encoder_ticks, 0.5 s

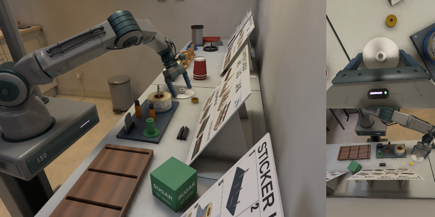R joints -40 69 52 72 -80 77 -57, 417 547 780, 43 -15 -89, -31 -95 0, 110. Torso joints 450. Camera 745 -404 1235, -37 80 -48, 92 38 -6
1598,2836,2635,2866,1136,2925,1394,110,450

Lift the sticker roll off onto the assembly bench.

1604,2795,2648,2870,1164,2949,1372,110,451
